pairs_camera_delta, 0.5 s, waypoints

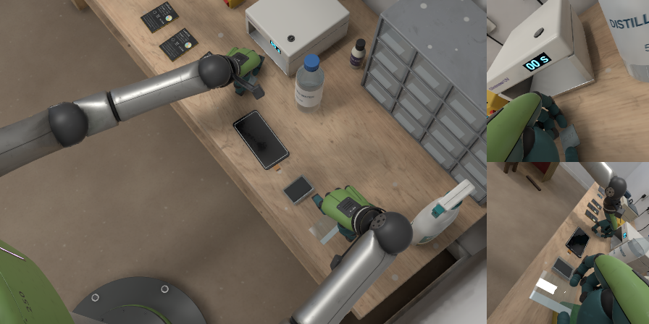R 188 124 1224, 6 34 94, -64 -71 30, 24, tips 16 20 107, 17 73 107, 6 44 64, -10 42 57, -22 41 52. L 17 -203 1473, 7 35 94, -54 80 -26, 17, tips 17 -23 106, 17 -67 107, 6 -44 75, -10 -41 66, -22 -39 59. Camera 2104, -6 -35 -94

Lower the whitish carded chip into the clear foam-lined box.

R: position x=+0 y=+0 z=+0 rotation rx=-0.1 ry=-0.1 rz=+0.1 grip=-14 thumb thumb_x=-1 thumb_y=+4 thumb_z=-2 index index_x=+1 index_y=-4 index_z=-1 middle middle_x=+0 middle_y=+0 middle_z=+0 ring ring_x=+0 ring_y=+0 ring_z=+0 little little_x=+0 little_y=+0 little_z=+0 | L: position x=+0 y=+0 z=+0 rotation rx=+0.2 ry=+0.1 rz=+0.6 grip=-17 thumb thumb_x=+0 thumb_y=-4 thumb_z=-1 index index_x=+1 index_y=+5 index_z=-1 middle middle_x=+0 middle_y=+0 middle_z=-3 ring ring_x=+0 ring_y=+0 ring_z=-3 little little_x=+1 little_y=-1 little_z=-2
